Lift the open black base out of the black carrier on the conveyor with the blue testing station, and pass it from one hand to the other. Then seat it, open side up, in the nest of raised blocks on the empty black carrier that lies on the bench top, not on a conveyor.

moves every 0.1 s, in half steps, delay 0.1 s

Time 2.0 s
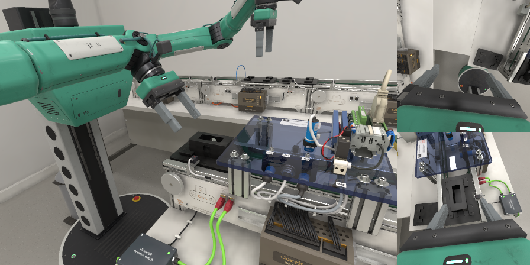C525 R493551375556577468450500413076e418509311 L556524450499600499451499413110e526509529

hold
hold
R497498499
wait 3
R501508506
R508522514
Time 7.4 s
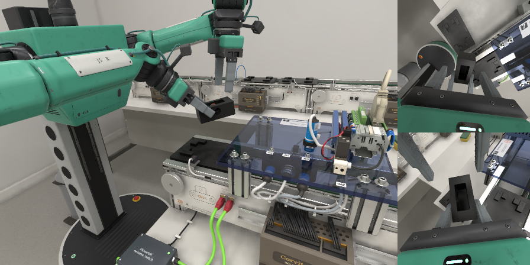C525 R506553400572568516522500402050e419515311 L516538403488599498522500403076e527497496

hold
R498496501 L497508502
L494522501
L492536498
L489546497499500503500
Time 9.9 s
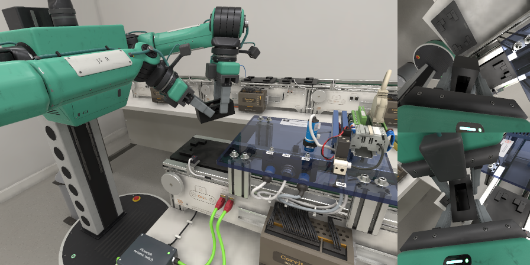C525 R506553400572567517522500403053e419515311 L513553401487599497522500402050e528505496

L498496501
hold
R493494500
R486488500
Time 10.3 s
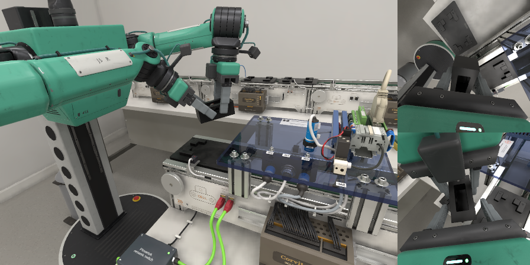C525 R506553400572567517522500403076e419515311 L513553402487599498522501402050e528505496

R475476497
R465466493e474474485
R460462492 L500498504500496500500
R458462493 L506498513500492500500
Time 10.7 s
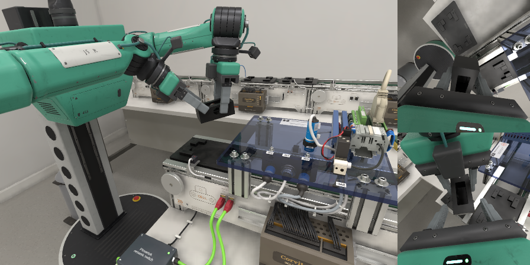C525 R500546399572567517522500403076e414510309 L513553402487599497523501403050e528505496

R464466494 L510500524497484499500e502496529
R474474495 L518500536496476500500
R484486501 L523500545494470499500
L526504550494466499500
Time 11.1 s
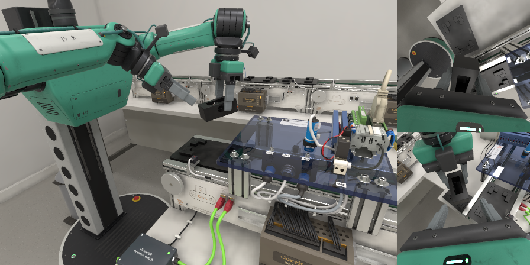C525 R494541398572567517523500403076e410507307 L517553408488599493539498408050e528505505

R498498501 L525510548493466500500
L524520546493466500500
L520538540494466499500
L516560530494466499500
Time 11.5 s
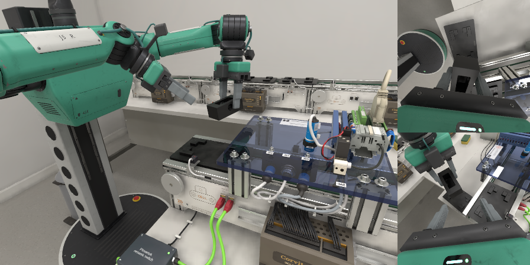C525 R494541398572567517522500403076e410507307 L523559418492599485561493421050e528508519

L510582520496468500500e498536527
L504594510496474498500e500540514
L502594503496478498500e499542503
L498584501496482498500e499540503
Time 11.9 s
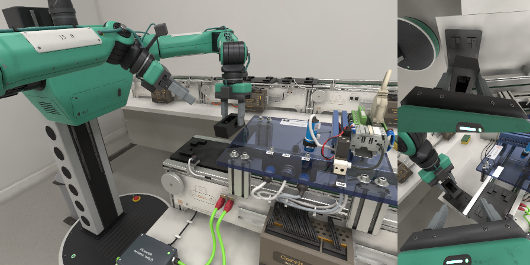C525 R494541398572568517522500403076e410507307 L525579420496598481576491436050e528517523

L498566501497486499500e499536498
L498546501497490499500e499526498
L497526499e500514496
L496510500500498500500
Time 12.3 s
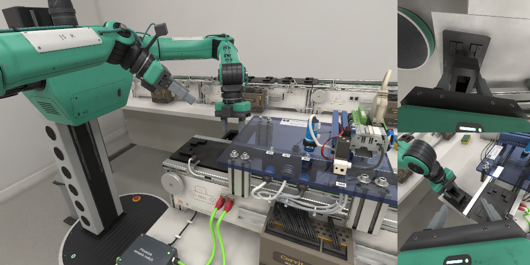C525 R494541398572568517523500403076e410507307 L525590420498598480581490443050e527522524

hold
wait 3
L499494498
hold
hold
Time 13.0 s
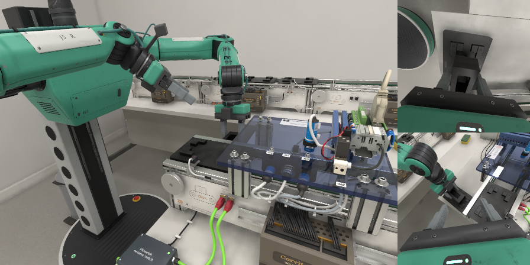C525 R494541398572567517522500403076e410507307 L525590420498598480581490443050e528522523

hold
L501504502496500500500
L506512501494498501500
R498498501 L504516502
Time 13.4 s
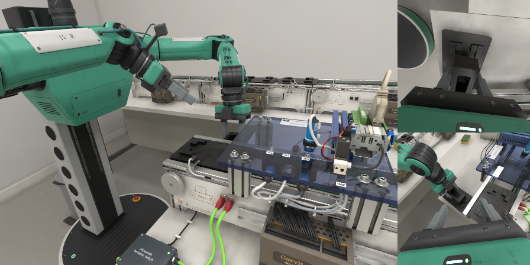C525 R494541398572567517522500403076e410507307 L525592420497597478582489444050e527523524

L500514500498500501500
L498512501
L498510501
L496504498
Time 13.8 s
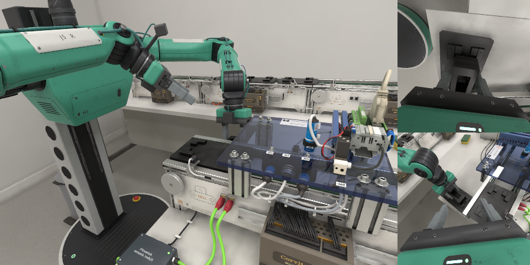C525 R494541398572567517522500403076e410507307 L526595420497597477582489444050e527525525

L495500496
L496502498495500503500
L498504501491500505500
L496502505493500504500
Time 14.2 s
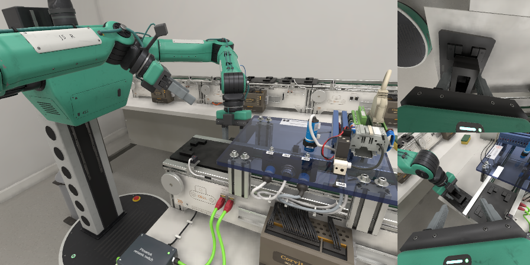C525 R494541397572567517522500403076e410507307 L525596419495596474582489444050e527527526

L494498506497500502500
L494502501501500506500
L497506499506500510500
L502510499507500512500
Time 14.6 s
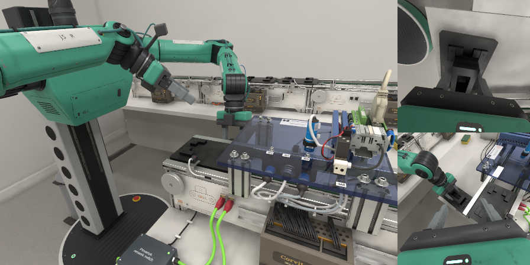C525 R494541398572567517522500403076e410507307 L525597420490596475583494444050e527528525

L503508501506500510500
L500504500
L497502499503500501500
hold
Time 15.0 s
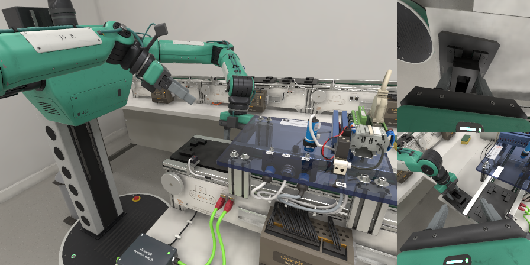C525 R494541398572567517522500403076e410507307 L525599420485597478583500444050e527529523

hold
L498500501499500498526
hold
hold
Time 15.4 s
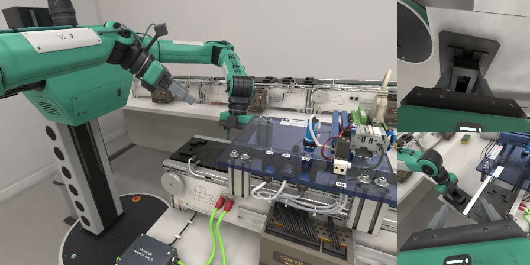C525 R494541398572567517522500403076e410507307 L525599420485596478583500444075e527529523

hold
L498496501
L498486501
L498472501e502484496
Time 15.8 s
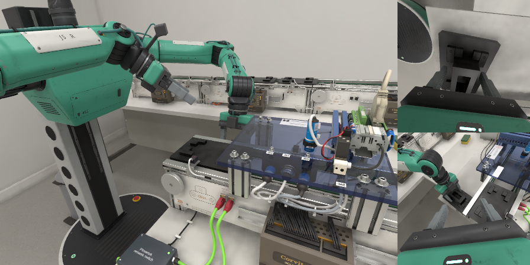C525 R494541398572567517522500403076e410507307 L525598420486597478583500444076e527528523

L498454501e503472498
L498436501
L500422500
L500414500
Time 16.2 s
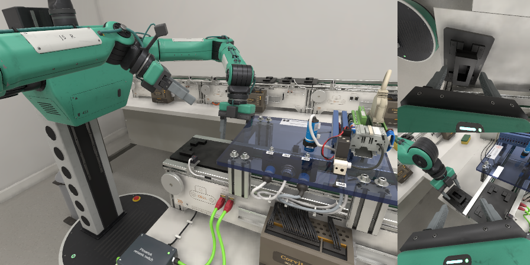C525 R494541398572567517522500403076e410507307 L525585420486597478583499444076e527522525

L497420499
L497434499
L498450501
L500466500
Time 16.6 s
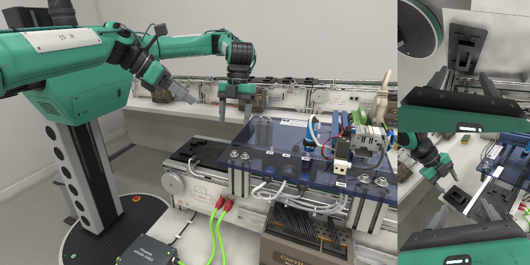C525 R494541398572567517522500403076e410507307 L525571420486597478583499444076e527516525

L498482501
hold
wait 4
L499500498
hold
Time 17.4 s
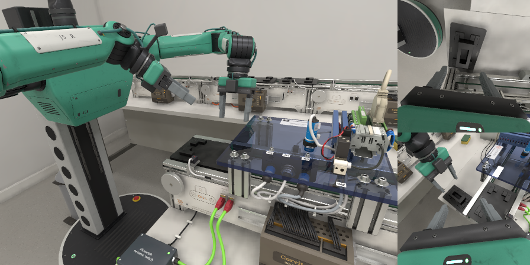C525 R494541398572567517522500403076e410507307 L525569420486597478583499444076e527515525

L498500501
hold
hold
hold
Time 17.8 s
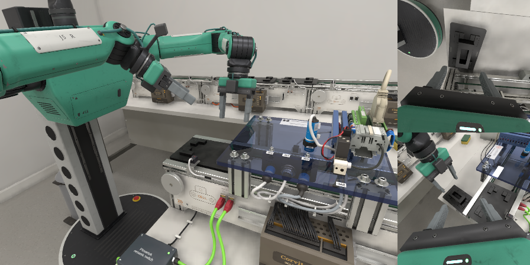C525 R494541398572567517522500403076e410507307 L525569420486597478583499444076e527515525

hold
hold
hold
hold
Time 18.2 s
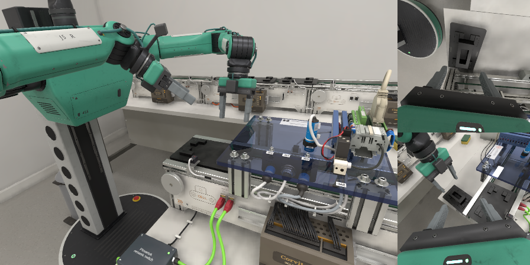C525 R494541398572567517522500403076e410507307 L525569420486597478583500444076e527515525

done
